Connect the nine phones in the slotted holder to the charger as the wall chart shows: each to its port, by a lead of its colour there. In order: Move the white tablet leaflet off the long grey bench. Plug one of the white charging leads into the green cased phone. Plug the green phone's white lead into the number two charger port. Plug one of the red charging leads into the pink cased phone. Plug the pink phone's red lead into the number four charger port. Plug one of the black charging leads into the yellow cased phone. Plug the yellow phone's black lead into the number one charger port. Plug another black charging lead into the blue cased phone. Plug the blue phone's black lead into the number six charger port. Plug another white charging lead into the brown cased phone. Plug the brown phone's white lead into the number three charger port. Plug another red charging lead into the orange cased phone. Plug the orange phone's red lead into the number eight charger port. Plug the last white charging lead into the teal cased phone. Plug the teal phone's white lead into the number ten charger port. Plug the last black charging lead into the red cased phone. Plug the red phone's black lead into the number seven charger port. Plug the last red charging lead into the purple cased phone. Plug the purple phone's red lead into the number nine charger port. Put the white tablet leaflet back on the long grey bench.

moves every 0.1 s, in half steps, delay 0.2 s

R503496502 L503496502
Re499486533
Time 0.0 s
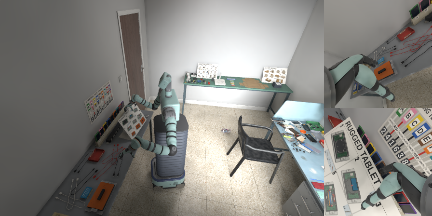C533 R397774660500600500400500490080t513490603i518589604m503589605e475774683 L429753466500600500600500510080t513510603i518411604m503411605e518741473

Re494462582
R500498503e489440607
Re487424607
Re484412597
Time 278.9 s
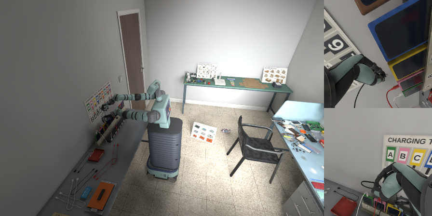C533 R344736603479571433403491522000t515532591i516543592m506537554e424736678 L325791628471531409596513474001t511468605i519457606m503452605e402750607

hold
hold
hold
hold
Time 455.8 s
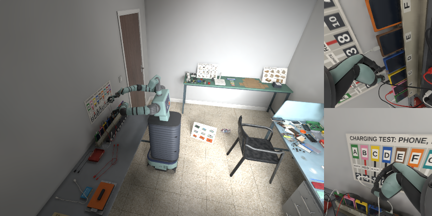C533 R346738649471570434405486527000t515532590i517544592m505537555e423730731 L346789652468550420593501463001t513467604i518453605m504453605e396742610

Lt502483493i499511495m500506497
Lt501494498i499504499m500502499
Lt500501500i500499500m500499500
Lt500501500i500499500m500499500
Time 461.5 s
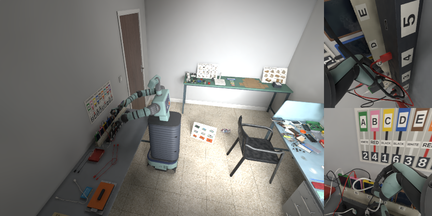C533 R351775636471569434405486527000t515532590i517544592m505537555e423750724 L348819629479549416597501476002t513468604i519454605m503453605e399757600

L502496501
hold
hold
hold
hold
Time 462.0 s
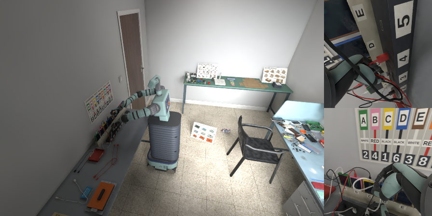C533 R351775636471570434405486526000t515532590i517544592m505537555e423750724 L349820629479549416597501476002t513468604i519454605m503453605e399757600

hold
R503494502
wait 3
L503498500t504472486i497520490m501511495
L504500498500502500500t504470484i497521489m501511494
L503504500m501512494
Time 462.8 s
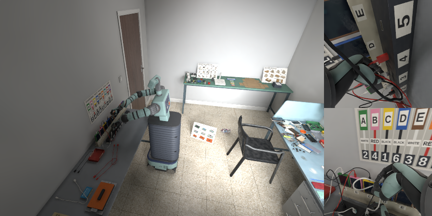C533 R351775636471570434405486526000t515532590i517544592m505537555e423750724 L349820628479549416597501476002t513468604i519454605m503453605e399757600

L503506500i497521489
L503506500499500504500
L504506501501500508500
hold
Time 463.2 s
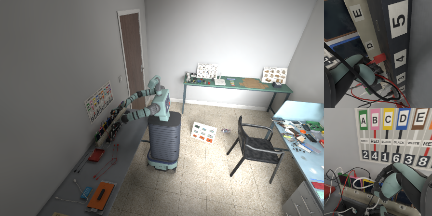C533 R351775636471570434405486526000t515532590i517544592m505537555e423750724 L349822628477549416597502475002t513468604i518455605m506453605e400758600

hold
hold
L503504500
L504508498
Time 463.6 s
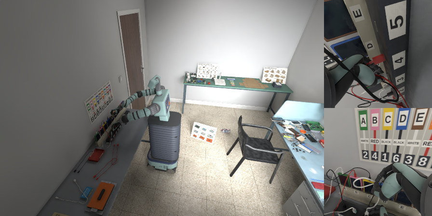C533 R352775636471570434405486526000t515532590i517544592m505537555e423750724 L349822628476549416597505475002t512468604i518455605m506453605e400759600

L504510498
L504512498500500497500
L505514497
L504516495
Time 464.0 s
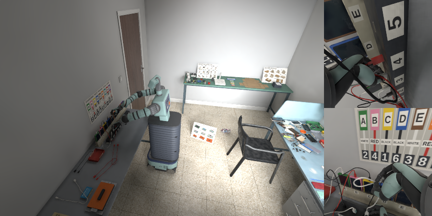C533 R352775636471569434405486526000t515532590i517544592m505537555e423750724 L349823628476549416597504475001t511468604i518455605m506453605e400759600

hold
hold
hold
L504500501t506473487i498518491m499511495
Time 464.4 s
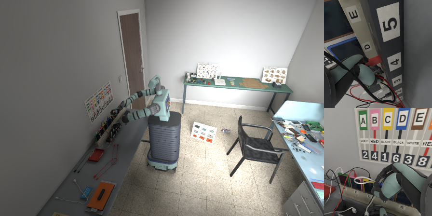C533 R352775636471569434405486526000t515532590i517544592m505537555e423750724 L349824628476549416597504475001t510468604i518455605m506453605e400760600

L502496504t504488495i499506496m499502497
L502496504t502506500i500491500m499492499
L503496505t502512501i500486500m499489500
L506488518t502513501i500485501m498488501
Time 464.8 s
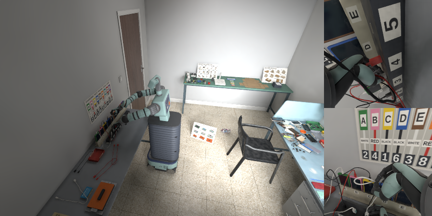C533 R351775636472570434405486526000t515532590i517544592m505537555e423750724 L349824628477549416597504475005t511470604i518453605m505451604e400760600

L514478531t501510501i500492501m499493501
L532470528504500498500t500504500i500498500m499498500e496488505
L550466514511498496500t500501500e498482486
L575460499518498494500t500499500e504478460
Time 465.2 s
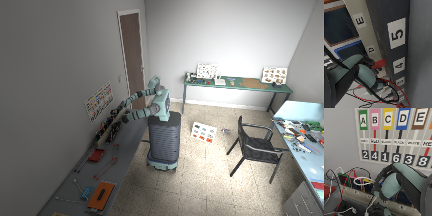C533 R351775636471570434405486527000t515532590i517544592m505537555e423750724 L350821633477550416597503475029t513482605i518440606m504440605e400760602

L598454483522496492500e510474442
L604450465526496490500e519464425
L596448446530496488500
R504498501501500498500 L560454412533494488500
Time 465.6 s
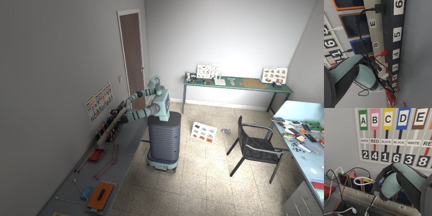C533 R351775636472570434405486526000t515532590i517544592m505537555e423750724 L371812630481565427597502476028t513481605i518440605m503441605e402752588

R506496499502502497500 L518462384536494490500
R505496497504502495500 L496464374537498491500
R505496497502500494500 L486454379536500493500
R506494499503502492500 L474424413537502501500
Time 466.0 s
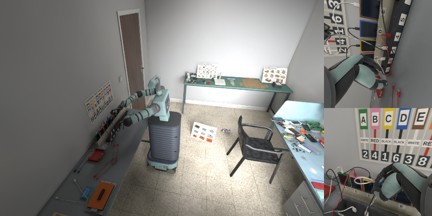C533 R352775636473571435404488527000t515532590i517543592m505537555e423749723 L377804607489584447598500479028t513481605i518440605m503441605e422738558

R508494499507504488500 L464394456537504509500
R510494497508504486500 L459380490534506512500
R509494495508504486500 L459378513532506515500
R511496493508504486500 L457378522532504515500
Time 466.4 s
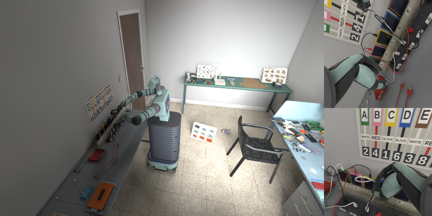C533 R353775635477576439404494529000t515532590i517543591m505537555e423747720 L370784596484595472597509477028t513481605i518440605m503441605e444721548

R511494493508504486500t500504499m500501500 L459380523532504515500
R511494493507502488500t500497505i498504506m500500501e504476473 L463384521529504515500
R509494495507502491500t500480513i496523514m500500505e506474474 L467392519526504516500
R510494497507502491500t500468513i496534513e506480474 L474414517521504512500
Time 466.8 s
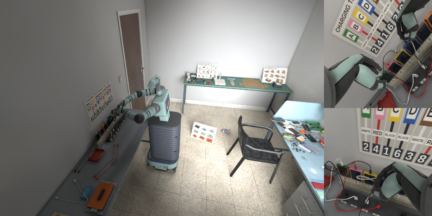C533 R355775633484582444405503531000t515532592i516544593m505537555e424743714 L360758601473596495594525478028t513481605i518440605m503441605e448717547

R506494499503502492500t499471508i498532506m500500505e505484481 L482438513514502508500
R500494503502502497500t498482502m500500504 L488462508508502506500
R498494506t498491500e502486491 L495482506505502504500
R497492508e501486496
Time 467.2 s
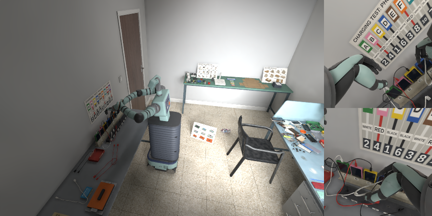C533 R356774632488584447406507532044t514502605i512579606m505537560e424739711 L355745604467594506592533479028t513481605i518440605m503441605e447716548

R495490509500500500500e501490496
R495490509e501494496
R498490509
R498488509
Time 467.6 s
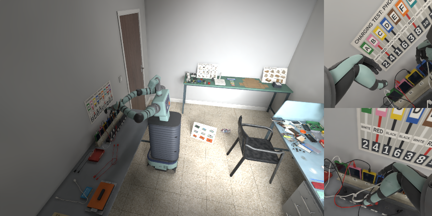C533 R354773634488585448406507533051t512496605i513582606m505537562e424736711 L354744605466594508591534479028t513481605i518440605m503441605e447717548

R498484512
R503470518
R507454523
R508444529
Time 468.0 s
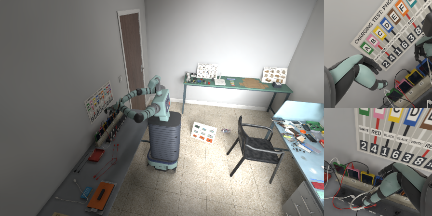C533 R353770636488585448406507533051t512495605i513582606m505537562e424734713 L354744605466594508591534479028t513481605i518440605m503441605e447717548

R509440530
R509434530
R509428530
R509436525
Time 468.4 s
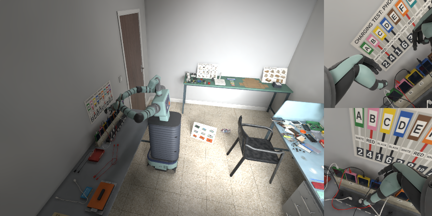C533 R354759641488585448406506533051t512495605i513582606m505537562e423730718 L354744605466594508591534479028t513481605i518440605m503441605e447717548

R508454519
R506474512
R503490505
hold
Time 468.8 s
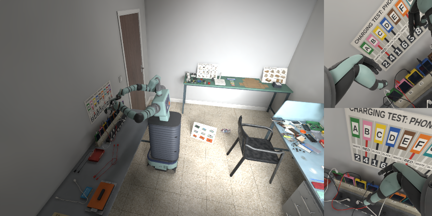C533 R355747646488585448406507533051t512495605i513582606m505537562e424723723 L354744605466594508591535479028t513481605i518440605m503441605e447717548

hold
hold
R511496522503500500500t500501500i500499500 L507496508
R520494546508500503500t500505497i500493493e499486543 L509496515
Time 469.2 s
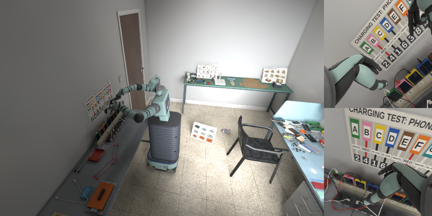C533 R355747646488585448406507533051t512495605i513582606m505537562e424723723 L354744605466594508592534479028t513481605i518440605m503441605e447717548

R528494574512500504500t500509492i500490488 L510496526
R534494596516498505500t500510487i500490486 L514496534
R539494608518498507500t500510488i500491491 L515496535
R543494613521498506500t501510493i501490497 L515496535
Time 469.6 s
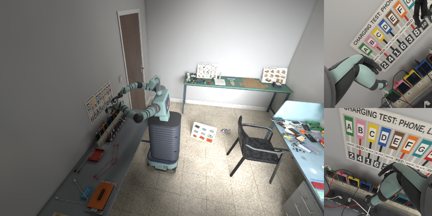C533 R360747658486588454406502533038t513504600i513572597m505537562e424721733 L356744608466594508591535479028t513481605i518440605m503441605e445717548

R543494616522500505500t501510497i501490500 L517498536
R543494616521500506500t501510499i501489500 L517498536
R543494616521498506500t501510500i501495500 L516498538e476498511
R543494616522498505500t501507500i501496500 L514496537
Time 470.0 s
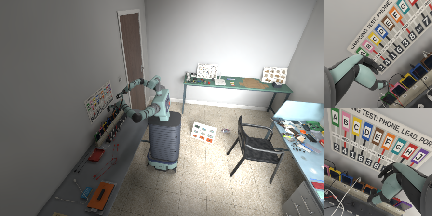C533 R369746686480593468406490532018t514517591i514558592m505537562e432717760 L359744617466594508591535479028t513481605i518440605m503441605e441718550

R543494616522500505500t500505500 L516496538
R543496616521500506500t499495499i500496499 L517498536
R542496615521500506500t500497500i500499500 L517498536
R543494616522500505500t501501500 L514498537
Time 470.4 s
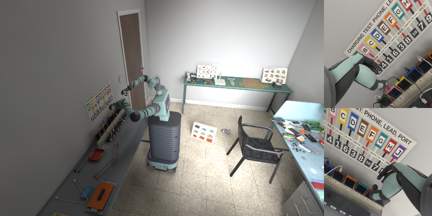C533 R378746712475595483406480529009t514523591i515554592m505537562e446716779 L362744625466594508591535479028t513481605i518440605m503441605e436717552

R543494616522500505500t500502499i500498499m500500499 L514498537
R542496615521500506500t500501500i500501500m499500500 L517498536
R538496610519498505500t500501500i500499500 L515498535
R537494598518498507500t500503499i500498499m500500499 L514498531
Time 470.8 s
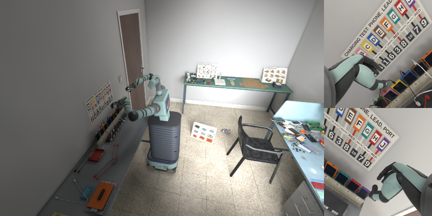C533 R387745737470595497407471525009t514523590i515553591m505537562e465717794 L365744633466594508591535479028t513481605i518440605m503441605e431718556

R530496575515500504500t500502500i500501500m501500500 L511498522
R520496549509502502500i500501500m500500501 L509498515
R510496523504500501500m500500501 L503498505
R502498507503500500500
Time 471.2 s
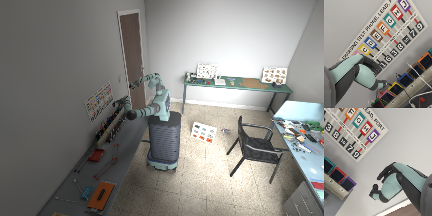C533 R394745755467594507408466521007t514525590i515553591m505537562e482718800 L367744639466594508591535479028t513481605i518440605m503441605e426718559

hold
R501496498
L503496500
hold
